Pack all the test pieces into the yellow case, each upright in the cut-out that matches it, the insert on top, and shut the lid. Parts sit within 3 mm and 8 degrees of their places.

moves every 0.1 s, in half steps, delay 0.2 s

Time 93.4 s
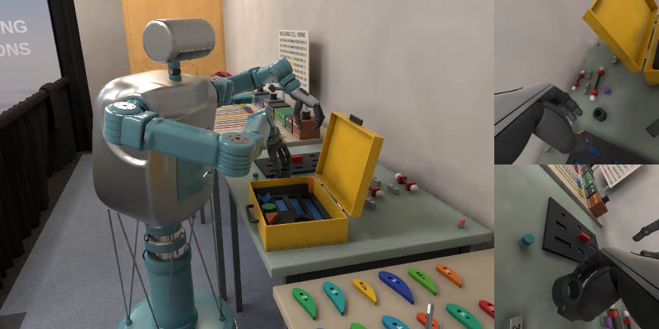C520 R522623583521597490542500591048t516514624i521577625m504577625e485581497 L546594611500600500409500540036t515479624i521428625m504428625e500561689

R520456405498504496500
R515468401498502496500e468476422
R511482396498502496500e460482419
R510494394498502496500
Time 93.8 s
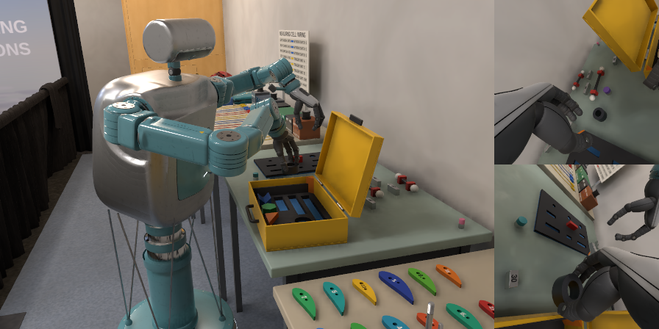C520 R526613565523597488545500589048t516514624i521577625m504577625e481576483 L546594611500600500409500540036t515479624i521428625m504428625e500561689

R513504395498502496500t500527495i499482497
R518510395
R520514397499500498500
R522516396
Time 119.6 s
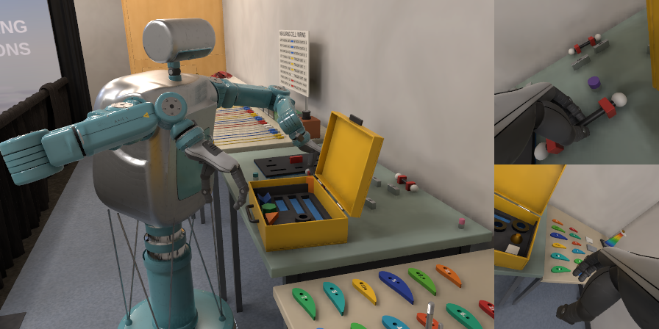C520 R479595458500600500592500460058t515510625i521583625m504582625e389560442 L553635588495597476405488472010t516466625i521441625m505442625e523578665

L497498499t500506500i500495500
L497492499
L500484500i500498500
L500472500
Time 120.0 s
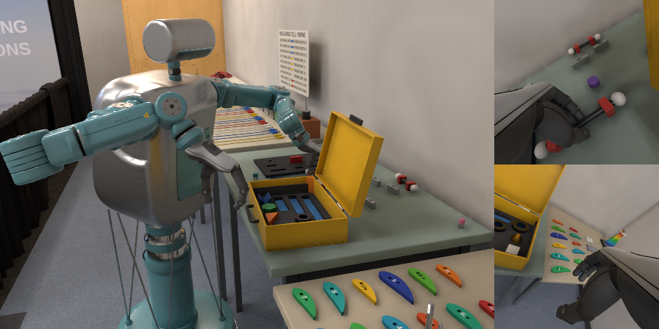C520 R479595458500600500592500460058t515510625i521583625m504582625e389560442 L552635588495597476405488472019t516470625i521437625m505436625e523578665

L500466500e502480506
L500470500
L500478500
hold
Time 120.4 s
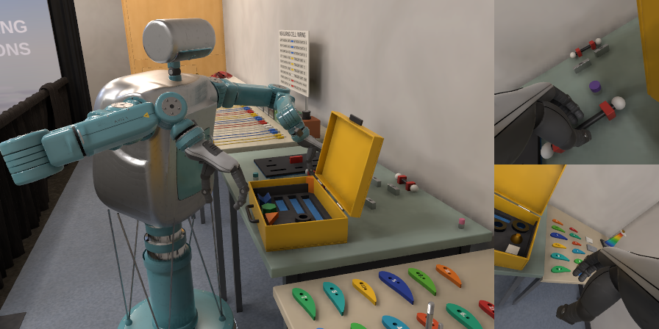C520 R479595458500600500592500460058t515510625i521583625m504582625e389560442 L552630588495597476405488473023t516472625i521435625m505434625e524576665

hold
L500500500
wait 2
R504502505500498500500t500505500i500494500m500494500 L500494500t500505500i500495500m499495500
R507506512500496500500t500511500i500489500m500489500 L501486502500502500500t500511500i500489500m499489500
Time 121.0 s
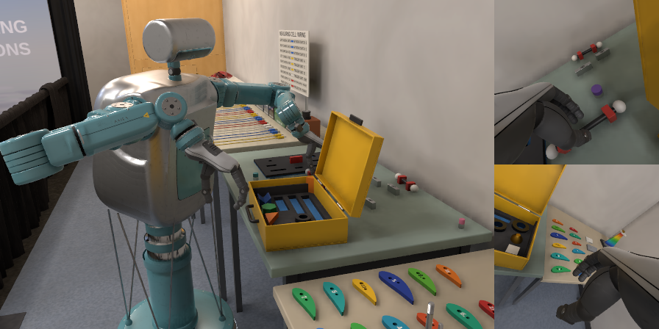C520 R479595458500600500592500460058t515510625i521583625m504582625e389560442 L552627588495597476405488472023t516472625i521435625m505434625e524574665

R515510522502494499500t500511500i500488500m500488500 L500476504500506500500t500513500i500487500m500487501
R522510532501490497500t500511500i500488500m500488500 L497472510502512499500
R531504548501490497500t500510500i500489500m500494500 L495474515506518498500m500496500
R537494563498490496500t500509500i500494500m500494500e565500484 L495476519507524497500
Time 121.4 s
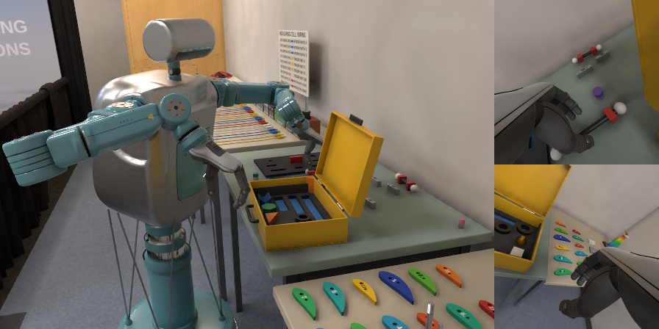C520 R481596462501600501593500463036t515520625i521572625m504571626e391561441 L552623588494597476404488475045t515483625i521423625m504423625e524573666

R544482575498490494500t500505500i500496500m500496500 L494474528507530497500
R545472583497492493500t500502499i500497499m500498499 L493464535509532496500
R545472589497492493500t501509497i500493498m500496498 L490450545511534495500
R548476591497490493500t500502500i500501500m500499500 L490440549510536494500
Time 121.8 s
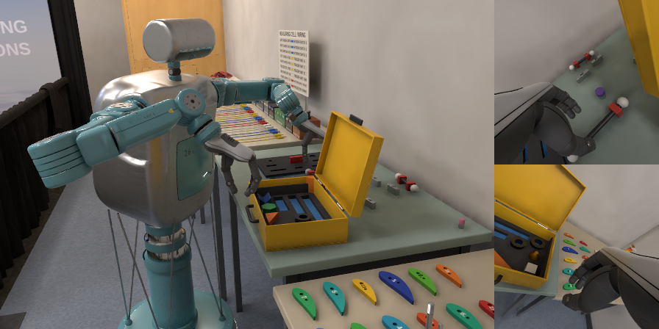C520 R490594476504600500595496470019t515529625i521563626m504564626e404561439 L551618594493598483401492493050t515486625i521421625m504421625e520569672

R547482593497488493500i500502501e618484519 L490440549510536494500
R548488595496488491500t499497501e615482528 L491446542510534492500
R548492595496486491500 L494452533510532492500
R550496594496484491500 L494458522510528492500
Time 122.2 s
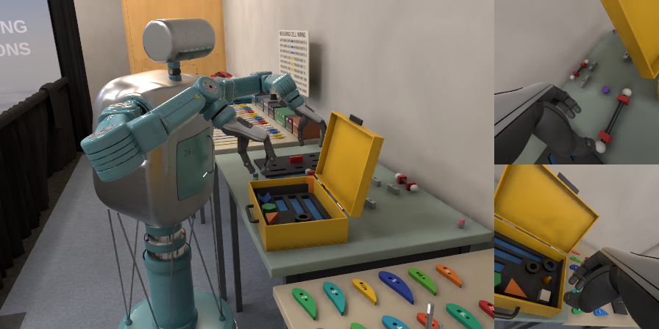C520 R500589495510600498597490477016t516532624i521562625m504562625e429559440 L549606604495600492402496519050t515486625i521421625m504421625e510564683

R550498594496484491500 L495464519507522495500
R549500592496486491500 L498470520505516496500
R551500592498486490500e582494562 L497478519503512497500
R551502592500486489500e571492562 L497486514
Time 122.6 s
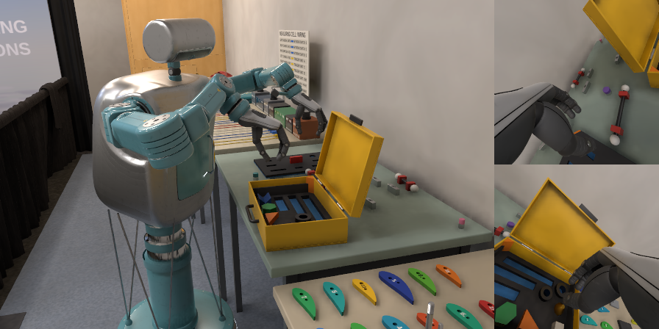C520 R511588515516599496598483488017t515531624i521563626m504563625e452557449 L548597609499600499407500537050t515486625i521421625m504421625e503561688

R553506591499484487500 L499494507500504500500
R553510591499484487500 L501498502
R552516589502486488500 L500500500500500500500
R551522587502486488500
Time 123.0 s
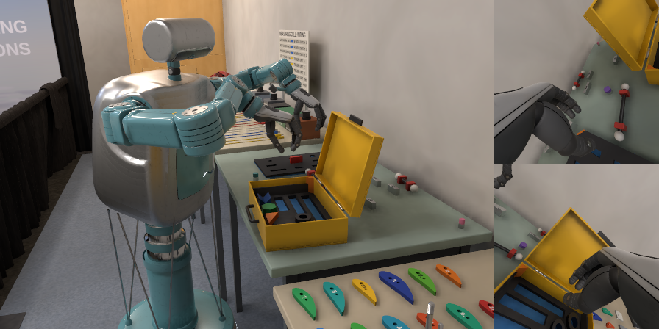C520 R520589532523597497597477498017t515531624i521563626m504563625e469556463 L547595612500600500409501541050t515486625i521421625m504421625e499560690

R550530585503486490500e540520561
R550536585503486490500e535522564
R549540583503488490500e530528563
R547544582504488490500e526534563
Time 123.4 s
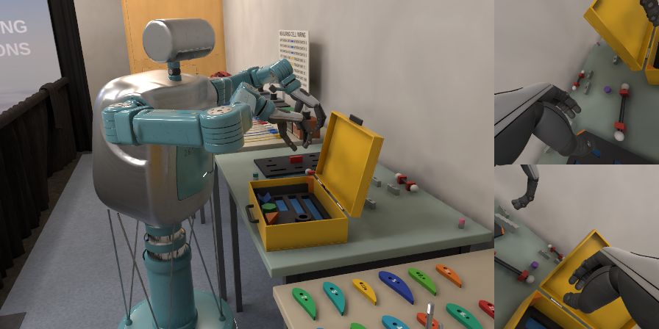C520 R533594554531595500595469508017t515531624i521562626m504563625e479560477 L547595612500600500409501541050t515486625i521421625m504421625e499560690

R543552579505488491500e521538561
R543558578504488494500e516540560
R539562573504488494500e509558559
R536568567503488492500e501574556
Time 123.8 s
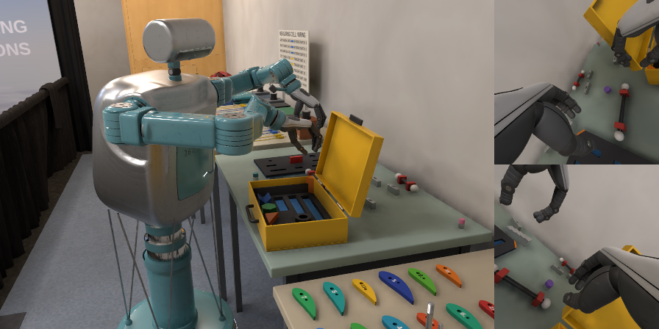C520 R543604571536593505592464516017t515531624i521562626m504563625e485566491 L547595612500600500409501541050t515486625i521421625m504421625e499560690

R531570554502490495500e492582549
R523566540503494497500e489572541
R515558526503496497500e485562528
R508550514e483554518
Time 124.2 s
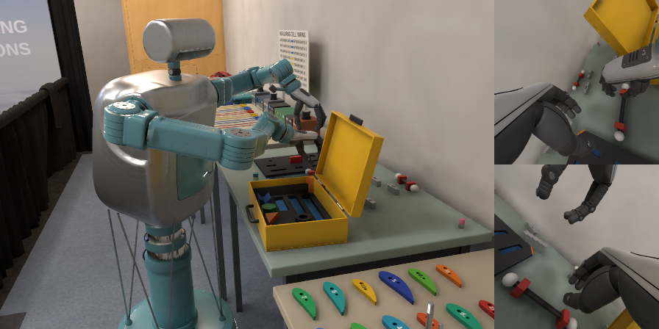C520 R550618585539592509589460522017t515531624i521562626m504563625e486580504 L547595612500600500409501541050t515486625i521421625m504421625e499560690

R505536507e487536510
R501522502
R500510500
hold
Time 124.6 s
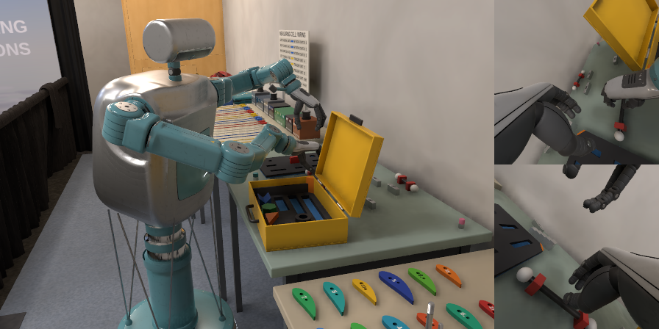C520 R552627588540591510588459523017t515531624i521562626m504563625e483590509 L547594612500600500409501541050t515486625i521421625m504421625e499560690

hold
R500506496500496500500
R501514493498492501500
R502528495e490522496
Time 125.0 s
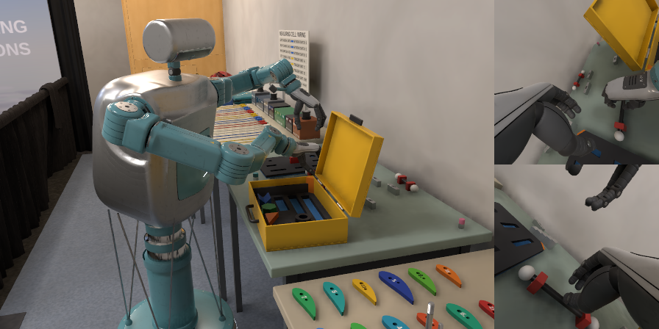C520 R552628588540591511588459523017t515531624i521562626m504563625e483591509 L547595612500600500409501541050t515486625i521421625m504421625e499560690

R502536499e483538505
R500530500e485532506
R500518500
R500508500
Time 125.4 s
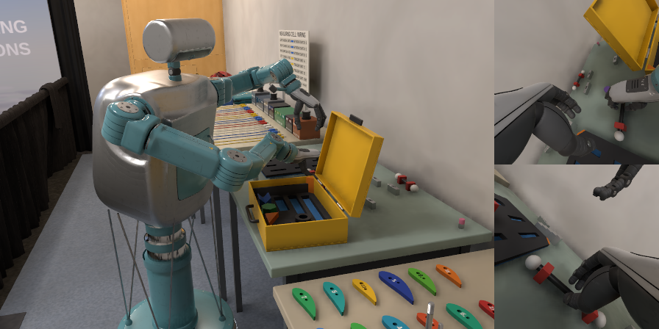C520 R552633588539591511588460526017t515531624i521562626m504563625e481595508 L547595612500600500409501541050t515486625i521421625m504421625e499560690

hold
hold
Rt500502501i500496500m500497500
Rt500504501i500494500m500495500
Rt500504500i500494500m500495500
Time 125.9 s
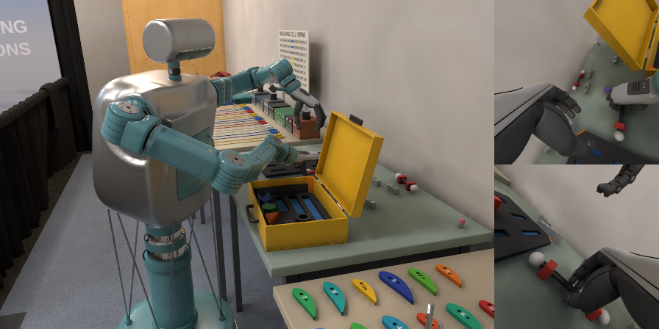C520 R552635588539591511588459526016t515532624i521562626m504563625e480597509 L547595612500600500409501541050t515486625i521421625m504421625e499560690

Rt500505500i500499500m500495500
Rt501507498i500494498m500498499
Rt502515494i499489495m500496497
Rt502521491i499485494m500493496
hold
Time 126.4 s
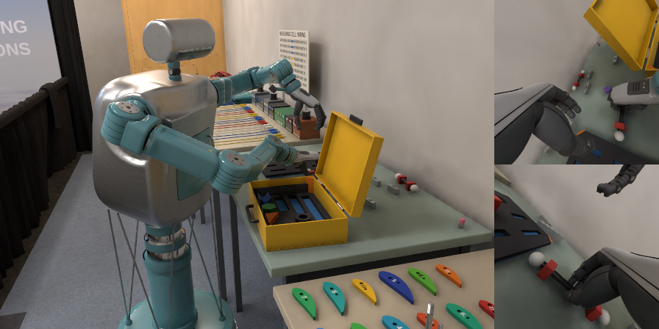C520 R552635588539591511588459526008t515536625i521558626m504559626e480597509 L547595612500600500409501541050t515486625i521421625m504421625e499560690

hold
R500492500m501493497
R500482500
R496468502
R491454504
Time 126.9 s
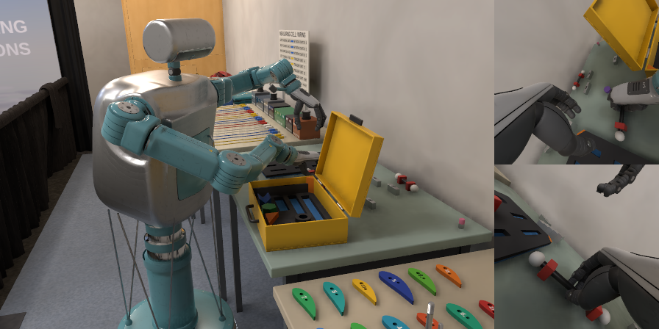C520 R552634588539591511588459526006t515537624i521558625m504558625e480597509 L547595612500600500409501541050t515486625i521421625m504421625e499560690

R480438504500498500500
R466428506500496500500e512468482
R443430504500494500500e510470477
R427436502498492501500e507476475
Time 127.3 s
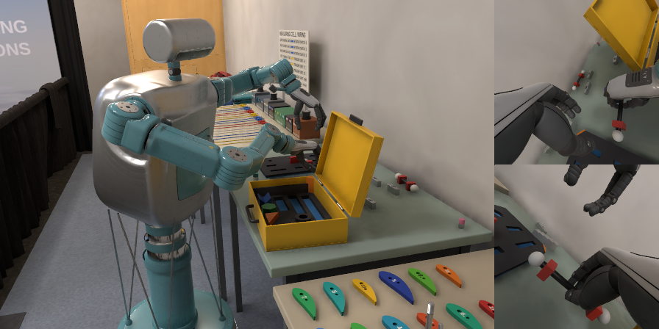C520 R550625588539591512587459526006t515537624i522557625m504559625e482594508 L547595612500600499409501541050t515486625i521421625m504421625e499560690

R423446493499494503500e506474472
R430456483498496505500e509460468
R450462469497498508500e508448462
R472464453497502508500e508438456
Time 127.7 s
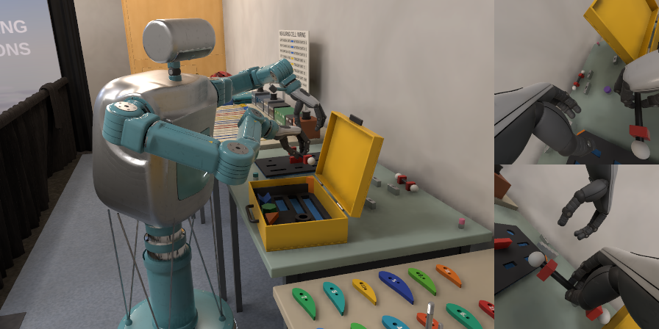C520 R534611588538592513586460531006t515537624i522557625m504559625e483588502 L547595612500600499409501541050t515486625i521421625m504421625e499560690

R495466431497510508500e499448446
R512474413496516510500e490466444
R515490401496522506500e480486441
R514508397496526502500e475500439
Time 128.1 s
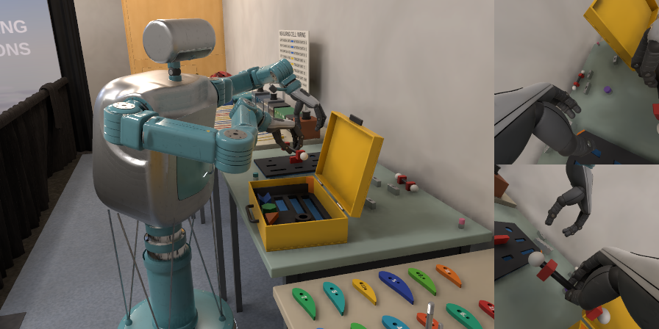C520 R529604576533594510589465528006t515537624i522557625m504559625e484577493 L547595612500600499409501541050t515486625i521421625m504421625e499561690

R509526395497528497500e469514439
R506534398496526495500e463530442
R508534399497520493500
R515528405501512491500
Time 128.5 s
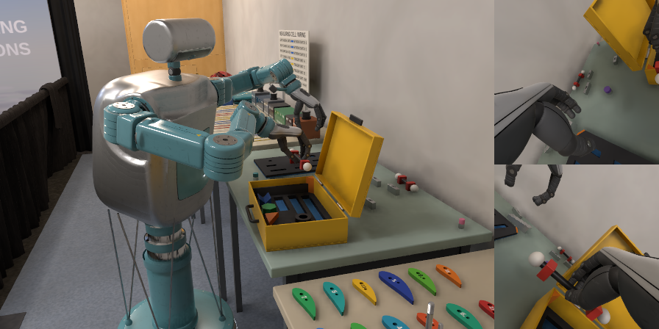C520 R532606554534594501593466512006t515537624i522557625m504559625e479577479 L547595612500600499409501541050t515486625i521421625m504421625e499560690

R523524415503500492500
R529524430504492494500
R526538448503490497500
R520552466504490498500
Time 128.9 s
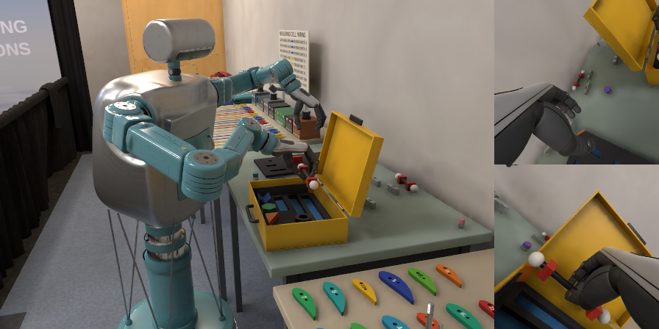C520 R536612534539592500592461507006t515537624i522557625m504559625e468582466 L547595612500600499409501541050t515486625i521421625m504421625e499560690

R510556483e476522488
R503550490502496499500e485520495
R501536497e491516499
R500524500
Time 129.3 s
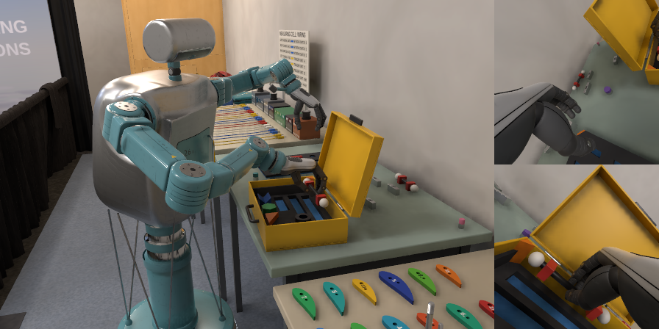C520 R539623528540591505591460511006t515537624i522557625m504559625e460587460 L547594612500600499409501541050t515486625i521421625m504421625e499560690

R502520499
hold
hold
hold
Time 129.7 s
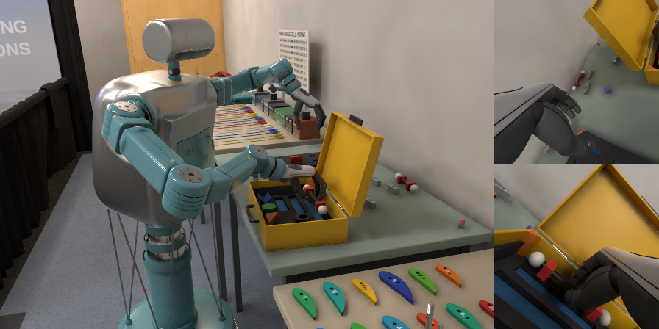C520 R539627528541591505590459512006t515536624i521557625m504557625e459589460 L547594612501600500409501541050t515486625i521421625m504421625e499560690

R502514499501500493500
R499526498504502483500t503520493m500495498
R499524498503502486500
R498512501
R492504501
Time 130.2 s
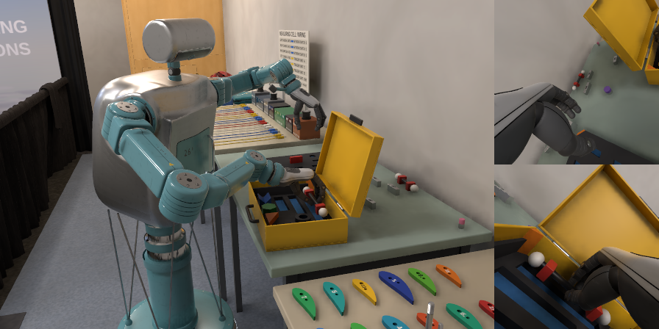C520 R539629528547588506588453511006t515536624i521557625m504558625e456594460 L547595612500600499409501541050t515486625i521421625m504421625e499560690

R487504501501498502500
R491504499500498506500
R497502499498500512500
R500502500497500514500
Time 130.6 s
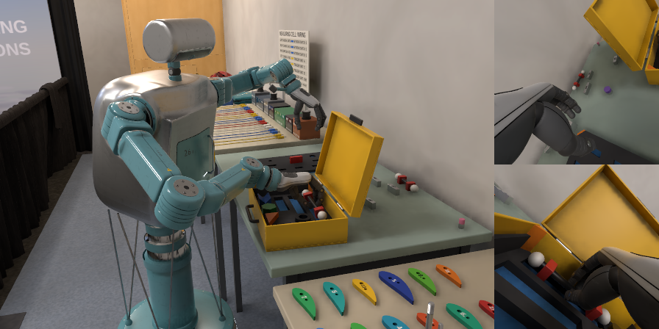C520 R538631528549587506586451510006t515536624i521557625m504558625e454596460 L547595612500600499409501541050t515486625i521421625m504421625e499560690

R502502499499500513500t503519492m501493496
R503502501
R504502500
hold
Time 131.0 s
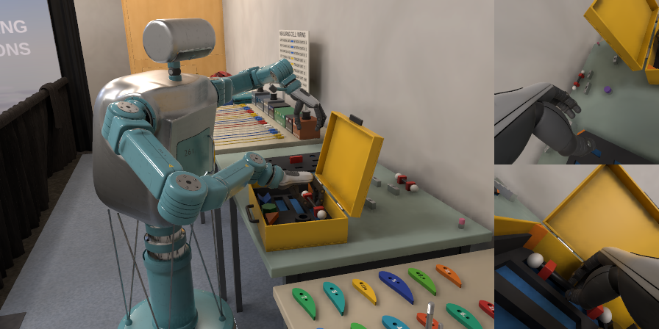C520 R538631528542591506590458511006t515537624i522557625m504559625e456593460 L547595612500600500409501541050t515486625i521421625m504421625e499560690

hold
hold
R498504501501500493500
R496506500501502487500
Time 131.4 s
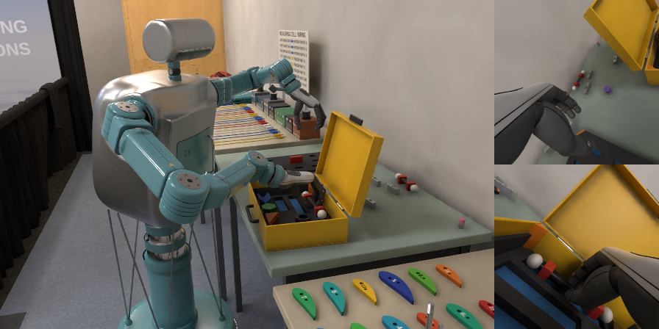C520 R538631528541591506591459511006t515537624i522557625m505558624e457592460 L547595612500600500409501541050t515486625i521421625m504421625e499560690

R493506499502502488500
R496504500503504497500
R497504499506504504500
R499504498508500510500
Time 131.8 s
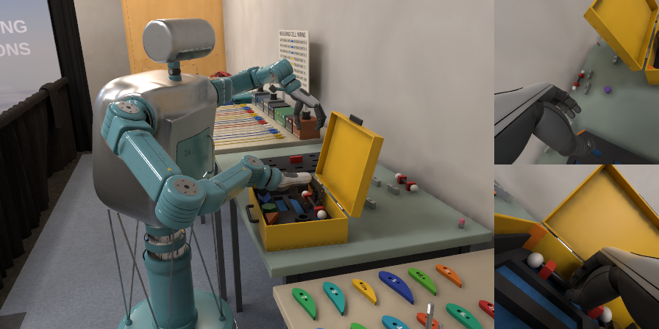C520 R538631528547588506588453510006t515538623i522558626m505559625e455595460 L547595612500600499409501541050t515486625i521421625m504421625e499560690

R501504497506498510500e504484494
R501502497505498511500
R502502499
R502500499
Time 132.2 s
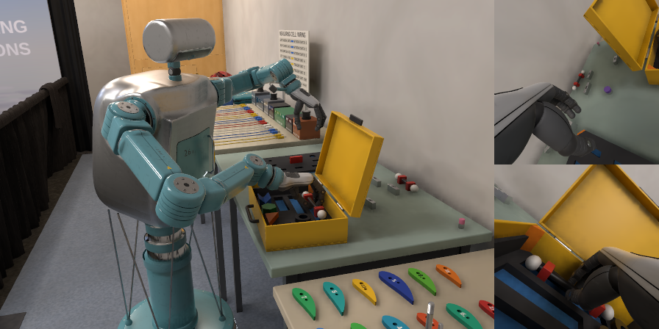C520 R538631528542590510590457507006t515538623i522558626m505559625e455594459 L547595612500600499409501541050t515486625i521421625m504421625e499560690

R502500499
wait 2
Rt502510497i499492497m500496499
R500502500499500503500t500501500i500500501m500500501
R499502498498500505500t500499500i500501500m500501500
R497502499495498509500t500498500i500501500m500502500
